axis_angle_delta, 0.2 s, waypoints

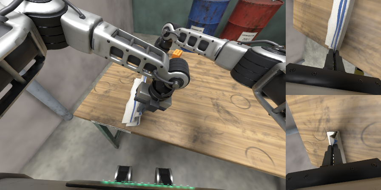R 574 5 104, 4 43 -90, -7 -90 -43, 4. L 331 22 102, 3 43 -90, -7 -90 -43, 4. Base. Head 3 52. Camera 115 4 465, 62 3 -78, 5 -100 0

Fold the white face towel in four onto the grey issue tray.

right position: -0.1 -1.7 -1.2; rotation: -0.97 0.19 0.13 2.1; gripper: 0.1
left position: -0.1 -1.7 -1.1; rotation: -0.99 0.12 0.01 1.9; gripper: 0.3
base: 0.0 0.0 -0.1
head: -0.1 0.0
